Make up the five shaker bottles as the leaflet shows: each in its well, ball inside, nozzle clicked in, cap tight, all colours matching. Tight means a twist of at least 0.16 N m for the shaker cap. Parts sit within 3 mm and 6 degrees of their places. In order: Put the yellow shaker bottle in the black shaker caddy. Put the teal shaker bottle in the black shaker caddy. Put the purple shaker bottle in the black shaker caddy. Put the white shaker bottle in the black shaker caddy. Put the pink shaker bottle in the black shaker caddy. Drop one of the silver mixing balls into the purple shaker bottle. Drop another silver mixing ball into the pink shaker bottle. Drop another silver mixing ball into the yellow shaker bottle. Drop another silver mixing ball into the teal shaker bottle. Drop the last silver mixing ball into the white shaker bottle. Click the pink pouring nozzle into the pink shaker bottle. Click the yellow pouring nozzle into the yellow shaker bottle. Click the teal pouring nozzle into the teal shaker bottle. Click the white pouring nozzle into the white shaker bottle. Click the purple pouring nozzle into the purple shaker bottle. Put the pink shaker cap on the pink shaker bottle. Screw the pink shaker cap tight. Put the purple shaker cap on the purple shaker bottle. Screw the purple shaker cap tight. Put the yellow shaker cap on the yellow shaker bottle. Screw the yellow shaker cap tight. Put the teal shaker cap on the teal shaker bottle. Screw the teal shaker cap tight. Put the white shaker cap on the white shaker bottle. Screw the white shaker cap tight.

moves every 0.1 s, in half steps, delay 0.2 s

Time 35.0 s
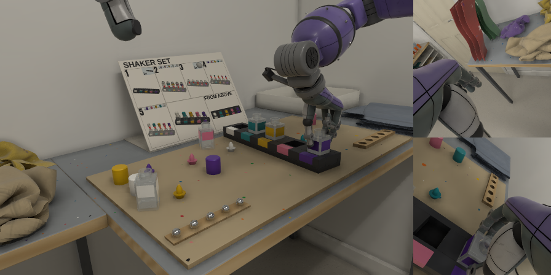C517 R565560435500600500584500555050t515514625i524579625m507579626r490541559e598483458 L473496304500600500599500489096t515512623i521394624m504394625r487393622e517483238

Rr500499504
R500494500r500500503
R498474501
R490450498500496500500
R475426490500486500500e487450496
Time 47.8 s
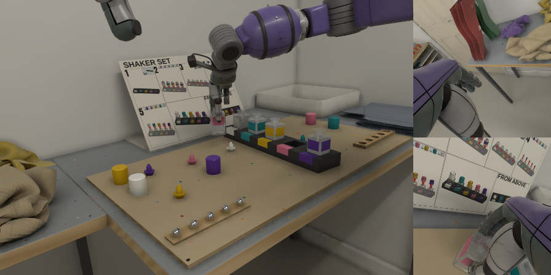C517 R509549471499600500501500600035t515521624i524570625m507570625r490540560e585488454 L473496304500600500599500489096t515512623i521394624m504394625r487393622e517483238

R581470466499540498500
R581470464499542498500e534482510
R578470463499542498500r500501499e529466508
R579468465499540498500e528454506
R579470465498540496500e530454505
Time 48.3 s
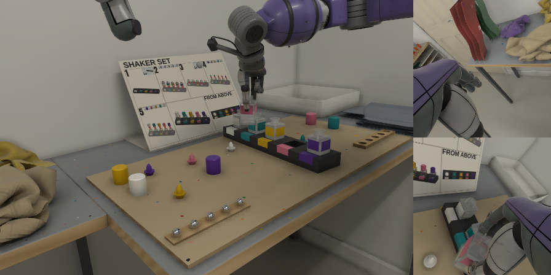C517 R530541462499600500537500593035t515521624i524570625m507570625r490541557e595483457 L473495304500600500599500489096t515512623i521394624m504394625r487393622e517483238

R579474465498542496500r500501499e528450502
R576500464498542496500e526468503
R569530468499542498500e519480502
R551566477499542498500e500496500
R526578489499542498500e481508498
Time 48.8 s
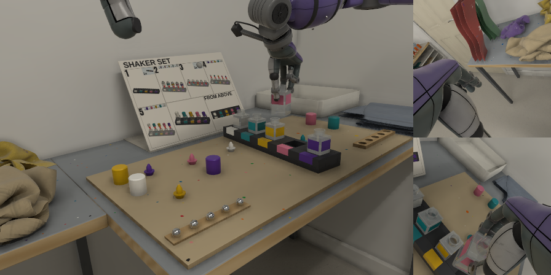C517 R548535454499600501564500577035t515521624i524570625m507570625r490543556e601474458 L473495304499600500599501489096t515512623i521394624m504394625r487393622e517483238

R508574498497532499500e474518497 Le502496499
R500552500497522499500
R498526501500512500500
hold
hold
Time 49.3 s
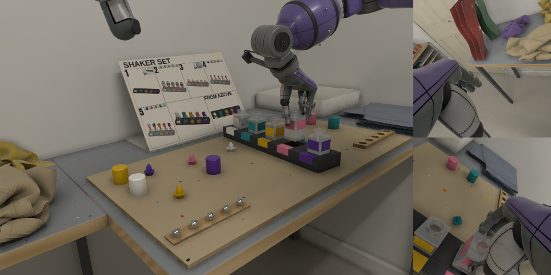C517 R555553451500600500585500553035t515521624i524570625m507570625r490543556e597477457 L473495304500600500599500489096t515512623i521394624m504394625r487393622e517483238

hold
R502500499
R504502498
R504506498
R502510499
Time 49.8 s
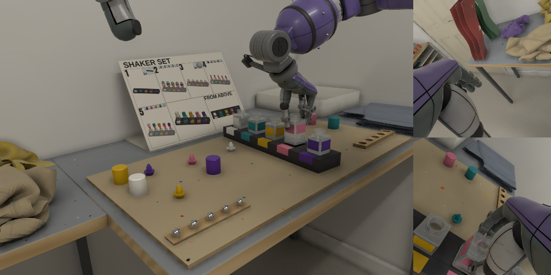C517 R555553451500600500585500552035t515521624i524570625m507570625r490543556e598477457 L473496304500600500599500489096t515512623i521394624m504394625r487393622e517483238

R500512500
R500512500
R500512500
R500512500
R500512500
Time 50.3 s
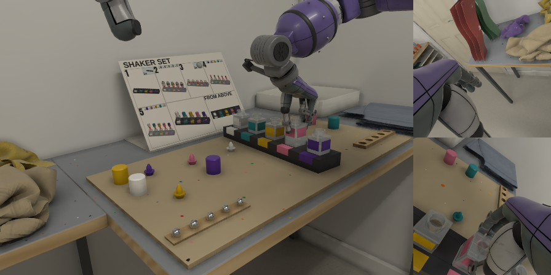C517 R555556451500600500585500552035t515521624i524570625m507570625r490543556e597479457 L473496304500600500599500489096t515512623i521394624m504394625r487393622e517483238

R502512499
R502512499
R500510500t501509498i500495499m500496499
R500506500t501500500i500501500m500499500
Rt500499500m500501500
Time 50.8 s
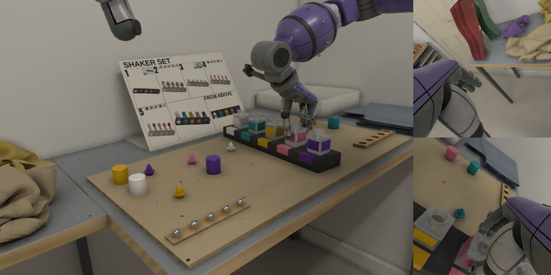C517 R555559451500600500585500552035t515520624i524570625m507571625r490543556e596480457 L473496304500600500599500489096t515512623i521394624m504394625r487393622e517483238

Rt500499500i500502500m500502500
Rt500499500i500502500m500502500
Rt500498500i500503500m500503500
Rt500493500i500508500m500508500r500499504
Rt500493500i500508500m500509500r500499505
Rt500496500r500499505
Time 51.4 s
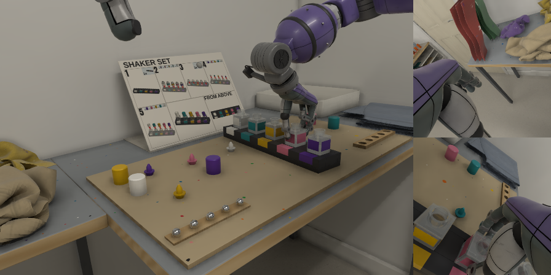C517 R555560451500600500585500552045t515516625i524576626m507576626r490543557e596480457 L473496304500600500599500489096t515512623i521394624m504394625r487393622e517483238

Rr500499505
R499492498r500499505
R499474498m499500500r500499504
R500454500
R500438500
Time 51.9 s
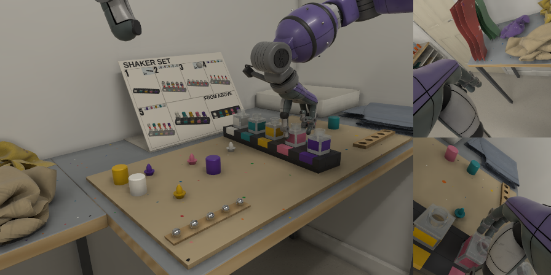C517 R555559451500600500585500552055t515512625i524581626m507582626r490541564e596480457 L473496304500600500599500489096t515512623i521394624m504394625r487393622e517483238

R500438500
R500452500
R500470500
hold
R500496500
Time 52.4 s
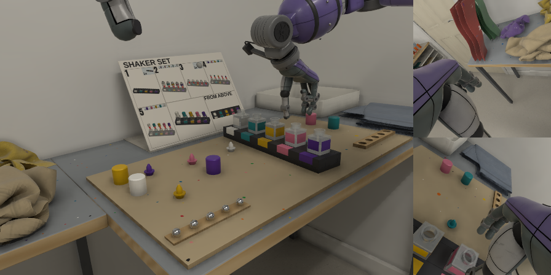C517 R555545451500600500585500552055t515512625i524581626m506582626r490541566e600475458 L473496304500600500599500489096t515512623i521394624m504394625r487393622e517483238

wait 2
Rt500499500i500501500
Rt500495501i498507501m500491497
Rt500487501i495515501m499473482
Rt500481499i494517499m499465463
Rt500482497i494516497m500473459
Ri496510497m501489469
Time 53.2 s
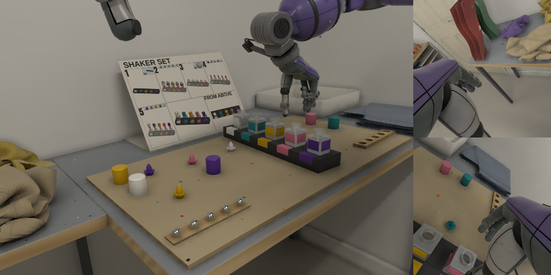C517 R555544451500600500585500552060t515503626i521593627m505562614r490541566e600475458 L473496304500600500599500489096t515512623i521394624m504394625r487393622e517483238

Rm501497485
Rm501500493
Rt500499500
Rm500500499
hold
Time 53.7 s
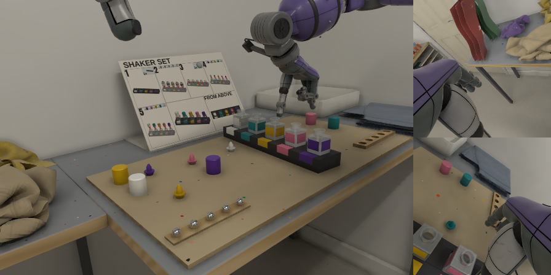C517 R555544451500600500585500552072t515488623i516606623m506544575r490541566e600475458 L473496304500600500599500489096t515512623i521394624m504394625r487393622e517483238

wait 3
R498498496500496500500t500503501i499498501
R489492483500486500500t500511502i499487502
R476488465500474500500t500515501i499482498e469484491
R457498441500468500500t500514498i500486497e446486486
R446512424500468500500t500510493i500490489e421490477
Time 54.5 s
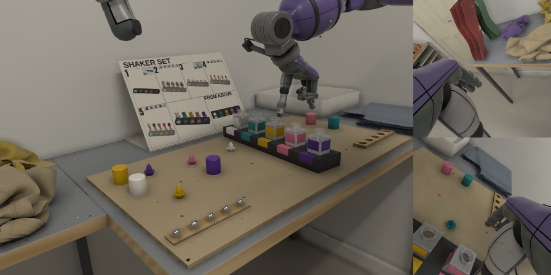C517 R554543448500600500582500558061t515494624i515597625m506544574r490541566e598473457 L473496304500600500599500489096t515512623i521394624m504394625r487393622e517483238

R442524415500468500500t500510487i501490485e407482466
R441526413498466501500t501510485i502489487e405484458
R441530413498466501500t501510488i502490493e408502454
R440532416498466501500t501510494i500499499e413514452
R442530419498468501500t500504498i500499499m500500499
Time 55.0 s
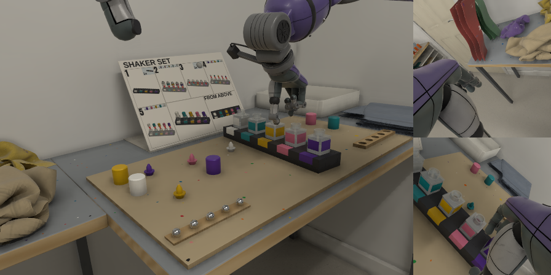C517 R540547428500600500561500579031t516514610i516576608m506544574r490541566e575471448 L473496304500600499599500489096t515512623i521394624m504394625r487393622e517483238

R443528421500468500500i500498500m500499500
R446526418500468500500t501502500i501495500m500500501
R444526414499466503500t501503500m500500501
R442530410499466503500
R446536415498468501500t500502499i500497499m500500499
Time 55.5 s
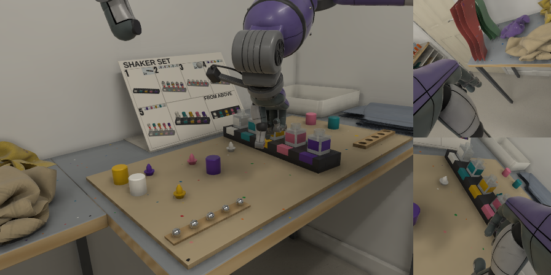C517 R527554409501600500539500592022t516520606i517572608m506543574r490541566e559475436 L473496304500600499599500489096t515512623i521394624m504394625r487393622e517483238

R453546427500468500500t500501500i499500500
R459558440500468500500i500498500
R477556467499480503500i500501500
R492546488499492503500i500501500
R500526500
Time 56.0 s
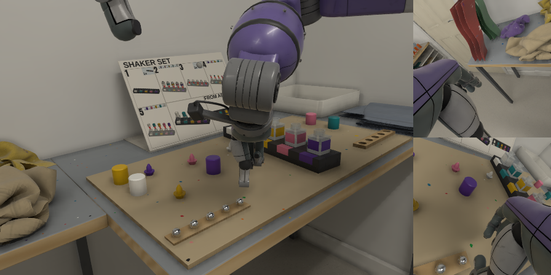C517 R513567388501600500508500600018t517524606i517569608m506543574r490541566e544485417 L473496304500600499599500489096t515512623i521394624m504394625r487393622e517483238

R501510502
hold
R500500500
R500502500t500503500i500497500
R501516502t500501500i500499500
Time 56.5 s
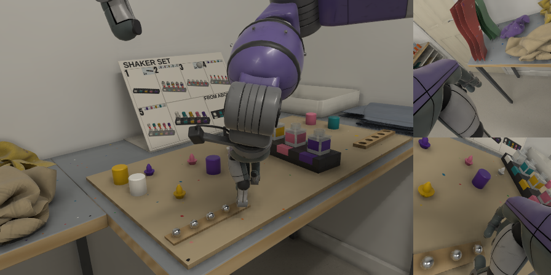C517 R512571387500600500506500600018t517524606i517570607m506543574r490541566e544487417 L473496304500600500599500489096t515512623i521394624m504394625r487393622e517483238

R502528504t500503499i500497499m500500498r500500498
R504526503t500504500i500496500m500500501r500500501
R502514504m500500501r500500501
R501504502i500496501
Rt501502500i501495500
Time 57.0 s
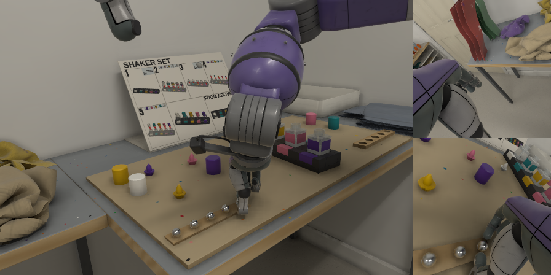C517 R513576388500600500506500600012t517527606i517566607m506543574r490540565e544490417 L473496304500600500599500489096t515512623i521394624m504394625r487393622e517483238

Rt501502500i501495500
Rt500503500i500495500
Rt500503500i500495500
Rt500503500i501495500
Rt500500499i500499499
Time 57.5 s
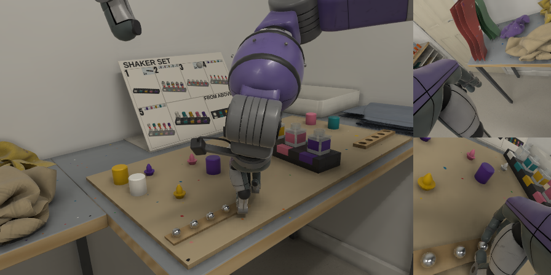C517 R513576388500600500506500600005t518532607i518559608m506543574r490541566e544490417 L473496304500600500599500489096t515512623i521394624m504394625r487393622e517483238

Rt500502498i500498498m500500498r500500497
R503498501t500502498i500498498m500500497
R512484510t500503499i500497499m500500497r500500497
R522466522500502500500m500500497r500500497
R545454545500514500500t500501500m500500497
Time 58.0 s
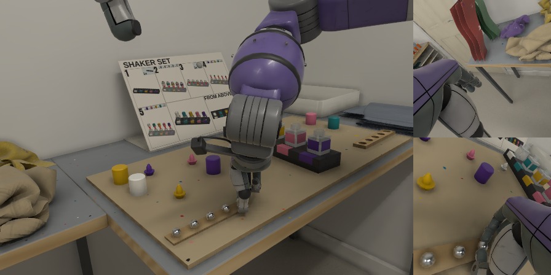C517 R514575389500600500506500600004t518533606i518559608m506543571r490541563e544489418 L473496304500600500599500489096t515512623i521394624m504394625r487393622e517483238

R567450563500528500500r500501498
R582458571499536498500
R585466572499536498500
R582468571501536497500
R581466573502538499500
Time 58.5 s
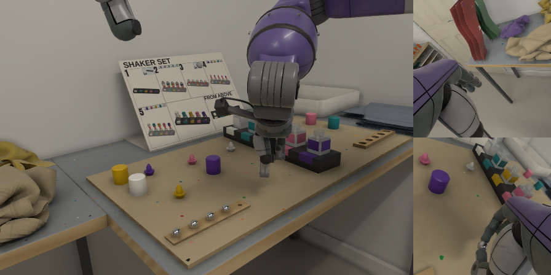C517 R530564404499600499528501596003t518533607i518559608m506543569r490542561e556481435 L473496304500600500599500488096t515512623i521394624m504394625r487393622e517483238

R583462573499536498500
R587458571499536498500
R586456569501536497500r500500501
R580462567501538497500
R572476565501536497500e600490535
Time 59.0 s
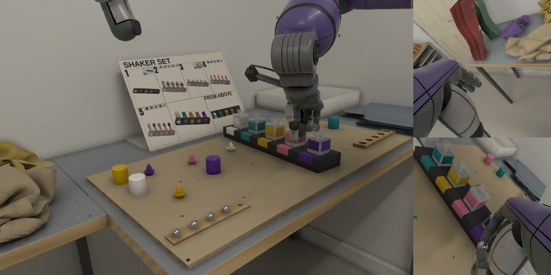C517 R552554422499600499557501582003t518533607i518559608m506543569r490542561e580476452 L473496304500600500599500488096t515512623i521394624m504394625r487393622e517483238

R565492559502534499500e595498529
R544512539502522499500e556510514
R523526520e521514505
R508522507
hold
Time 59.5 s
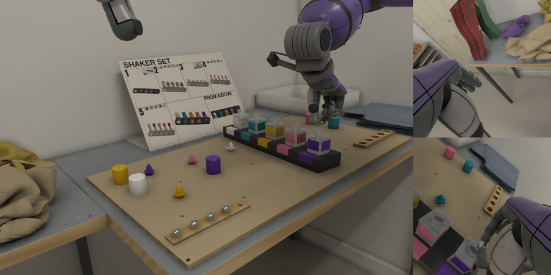C517 R566552434500600500575501567003t518533607i518559608m506543569r490542561e599475457 L473496304500600500599500489096t515512623i521394624m504394625r487393622e517483238

hold
hold
Ri500498499
Rt500500499i500499500
Rt500499500i500501500
Rt500498500i500501500
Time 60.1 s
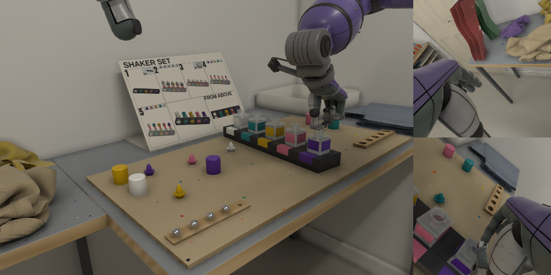C517 R566554434500600500574500567004t518533607i518559608m506543569r490542561e599476458 L473496304500600500599500489096t515512623i521394624m504394625r487393622e517483238

Rt500498500i500502499
Rt500497500i500503500
Rt500495501i499507500m500500501r500500501
Rt500497500m500500503r500499503
Rm500500504r500499503
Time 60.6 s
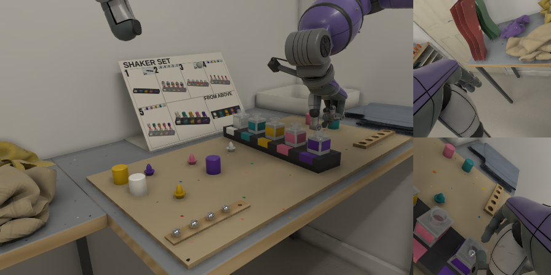C517 R566554434500600500574500567008t518529607i518562608m506543569r490542561e599476458 L473496304500600500599500489096t515512623i521394624m504394625r487393622e517483238

Rm500500504r500499503
hold
hold
Rm500500501
R500498500
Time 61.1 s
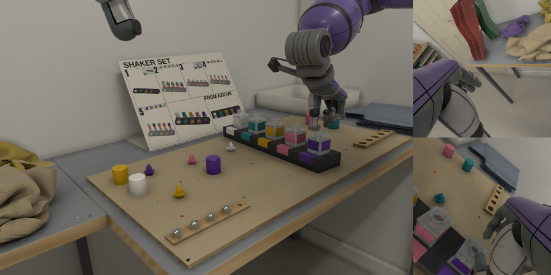C517 R566554434500600500574500567013t518527607i517567608m506543573r490540565e599476458 L473496304500600500599500489096t515512623i521394624m504394625r487393622e517483238

R497494499
R489482492
R478470482500498500500
R454480462500488500500
R435500445500476500500
R422518434500470500500
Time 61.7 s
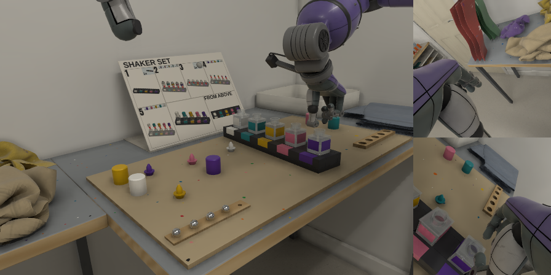C517 R563550432500600500574500568013t518527606i517567608m506543574r490540566e593474456 L473496304500600500599500489096t515512623i521394624m504394625r487393622e517483238

R422526429498468501500e394508452
R423530431498468501500e399508445
R425528435498470501500t499497500i500502500e412514443
R421526435498470501500i500503499
R418524434501470502500
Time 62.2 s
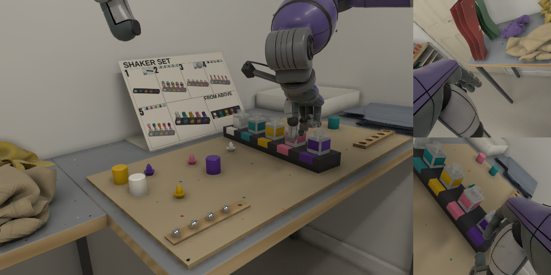C517 R546555417500600500556500583013t518527607i517567608m506543574r490540566e572476447 L473496304500600499599500489096t515512623i521394624m504394625r487393622e517483238

R416522430501468502500
R420522428498468501500
R419524431498468501500
R420528433499470503500
R422530438499470503500
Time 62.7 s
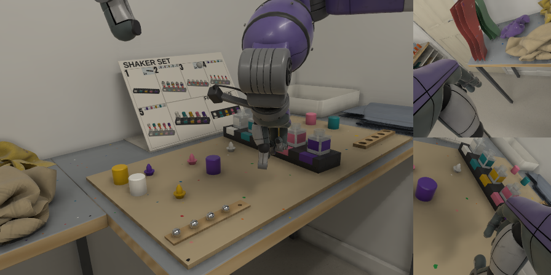C517 R523562397501600500528500596018t517524607i517570607m506543574r490540566e549482426 L473496304500600499599500489096t515512623i521394624m504394625r487393622e517483238

R430532445501470502500
R449532461501480502500
R472528476
R489518492
hold
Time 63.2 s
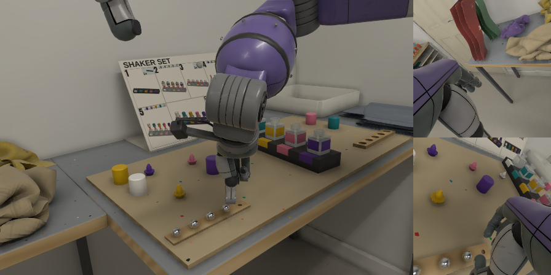C517 R506569383501600500506500600018t517524607i517570607m506543574r490540566e541488411 L473496304500600499599500489096t515512623i521394624m504394625r487393622e517483238

hold
hold
R500508500t500503500i500498500
R501516497t500502500i500499500
R504522496t500503499i500497499m500500497r500500498
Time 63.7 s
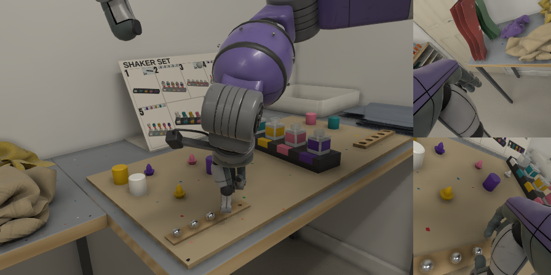C517 R505571383500600500506500600018t517524607i517570607m506543574r490540566e541489411 L473496304500600500599500489096t515512623i521394624m504394625r487393622e517483238

R505518497t500503500i500496501m500501500r500500501
R504514498t501503500m500500501r500500501
R500510500i501496501
Rt501502500i501495500
Rt500502500i501494500
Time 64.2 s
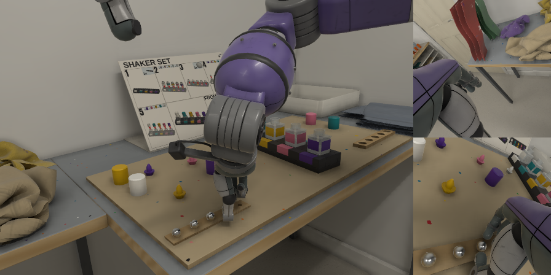C517 R506576382500600500506500600011t517529606i517566608m506543574r490540566e541492410 L473496304500600500599500489096t515512623i521394624m504394625r487393622e517483238

Rt499503500i500495500
Ri500495500
Rt500503500i501494500
Rt500500499i500498498
Rt501501498i501497497m500500497r500500497
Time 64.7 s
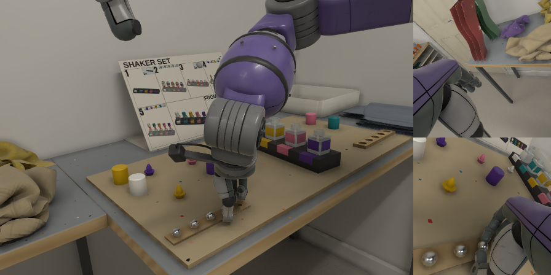C517 R506576382500600500506500600005t517532607i518559609m506543574r490540566e541492410 L473496304500600500599500489096t515512623i521394624m504394625r487393622e517483238

Rt501502498
R500496500t501504499i501497499m500500497r500500497
R506478508t500503500i500497500m500500497r500500497
R516456519t500502499m500500497
R536448545r500501498e522450554
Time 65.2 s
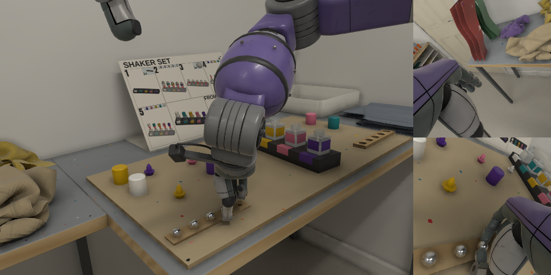C517 R506575382500600500506500600004t518532606i519558608m506543571r490540563e541491410 L473496304500600500599500489096t515512623i521394624m504394625r487393622e517483238

R554452567
R562464583499502498500
R565474590
R564478593
R563476591500502500500
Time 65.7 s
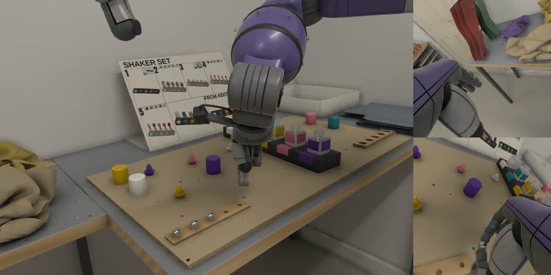C517 R517564397500600500507500600003t518533606i518558609m506543569r490541560e551480429 L473496304500600500599500489096t515512623i521394624m504394625r487393622e517483238

R564476589
R565476590r500500501
R563476596t499501500e600470562
R562476597501502497500i501496498
R562476594e620492552
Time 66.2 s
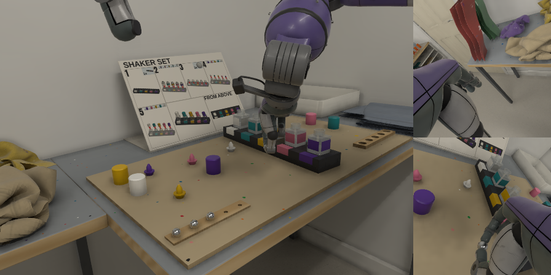C517 R534558421499600499508501600003t518533606i518558609m506543569r490541561e574472448 L473496304500600500599500488096t515512623i521394624m504394625r487393622e517483238

R563476587e631514549
R561480582e635530538
R558488576502502499500e621532523
R545502558e588530510
R528514538e554524505
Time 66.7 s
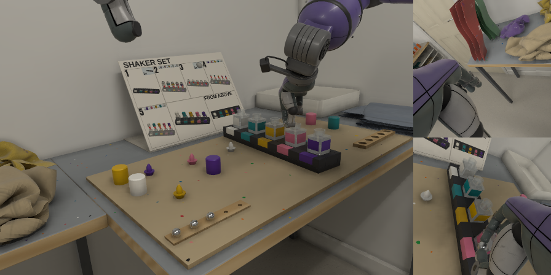C517 R550552444500600499508501600003t517533607i518558609m506543569r490541561e607476459 L473496304500600500599500488096t515512623i521394624m504394625r487393622e517483238

R512512519e525520501
R503504505e510506502
hold
hold
Rt500501499i500497499
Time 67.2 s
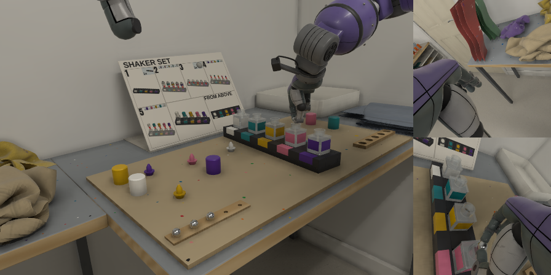C517 R555554451500600500509500600003t517533607i518558609m506543569r490541561e615479459 L473496304500600500599500489096t515512623i521394624m504394625r487393622e517483238

Ri500499500
Rt500499500i500501500
Rt500498500
Rt500497500i500502499
Rt500497500i500502500
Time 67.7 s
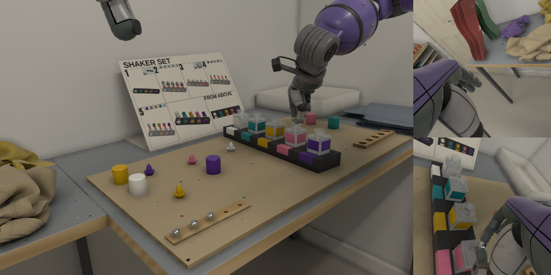C517 R555554451500600500509500600005t517532607i518560609m506543569r490541561e615479459 L473496304500600500599500489096t515512623i521394624m504394625r487393622e517483238

Rt500495501i499507500m500500501r500500501
Rt500497500i499506500m500500503r500499503
Rt500499499i499504499m500500504r500499503
Rm500500504r500499503
hold
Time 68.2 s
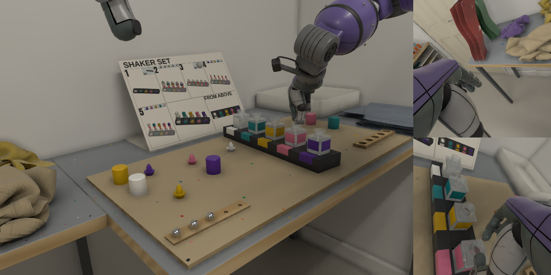C517 R555554451500600500509500600013t517527607i517566609m506543571r490541563e615479459 L473496304500600500599500489096t515512623i521394624m504394625r487393622e517483238

hold
Rr500500501
hold
R499496498
R496482491
R487470478
R465478453
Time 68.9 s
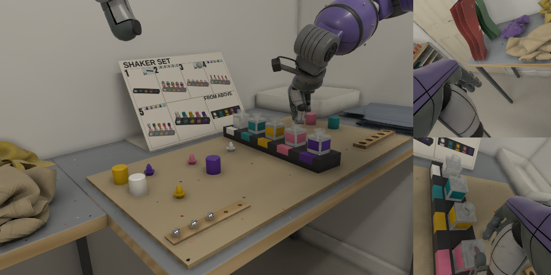C517 R555553450500600500509500600013t517527606i517567608m506543574r490540566e614479459 L473496304500600500599500489096t515512623i521394624m504394625r487393622e517483238

R443498430
R430514414e369490480
R431522411e371496470
R434524412498498501500
R437524413
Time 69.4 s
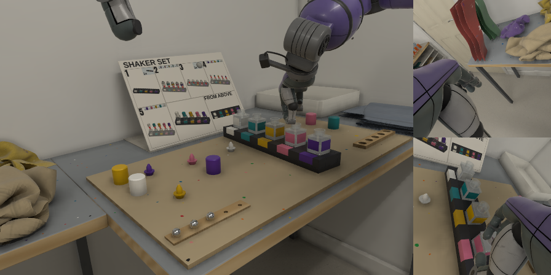C517 R543551435500600500509500600013t517527606i517567608m506543574r490540566e589476455 L473496304500600499599500489096t515512623i521394624m504394625r487393622e517483238

R436522416
R435522414t500497500i500503500
R436522416500498500500e407508430
R438524417e412498423
R438524415m500500501e422508420
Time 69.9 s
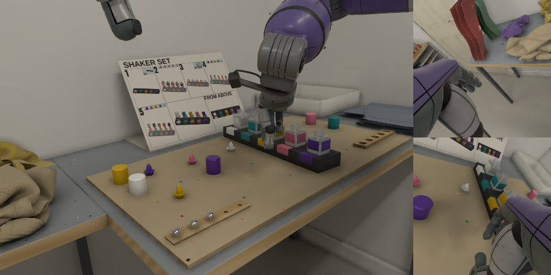C517 R527558413500600500508500600015t517526606i517568608m506543574r490540566e562481440 L473496304500600499599500489096t515512623i521394624m504394625r487393622e517483238

R437526413e430524418
R434526412
R432530413501498502500
R435528418
R444528432499498503500e470540426
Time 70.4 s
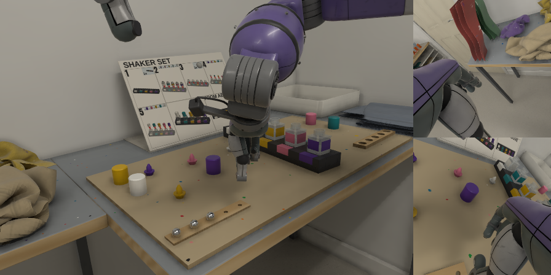C517 R510564390501600500508500600017t517524606i517569608m506543574r490540566e544487418 L473496304500600499599500489096t515512623i521394624m504394625r487393622e517483238

R460528451e486548449
R479526472e498548474
R492518488
hold
hold
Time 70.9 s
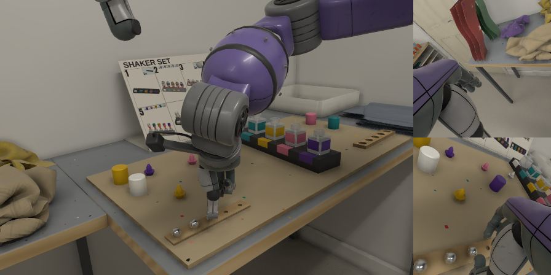C517 R499571376500600500507500600017t517524606i517569608m506543575r490540566e540497405 L473496304500600500599500489096t515512623i521394624m504394625r487393622e517483238

hold
R497516504t500501500i500499499e504520500
R496530504t500503500i500497499m500500498r500500499e508538498
R497530504t500502500i500498500m500501500r499500500e508538498
R498514501t500504500i500495500r500500501e504524500
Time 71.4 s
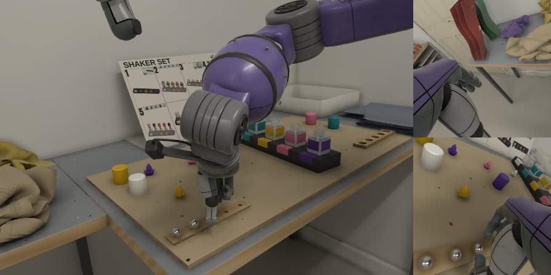C517 R499575377500600500507500600016t517525606i517568607m506543574r490540566e541501405 L473496304500600500599500489096t515512623i521394624m504394625r487393622e517483237

Rm500500501r500500501e503512501
Rt500503500i500495500
R499502498t500503500i500496501
Ri500496501
Rt500503500i500496501
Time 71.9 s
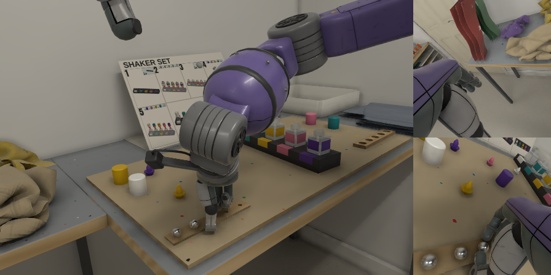C517 R498576377499600500507500600008t517530606i518562607m506543574r490540566e542504405 L473496304500600500599500489096t515512623i521394624m504394625r487393622e517483238

Rt500503500i500495500
Rt500499500i500499500
Rt500501499i500498499m500500498r500500498
R500500500m500500497r500500497
R506486513m500500497r500500497
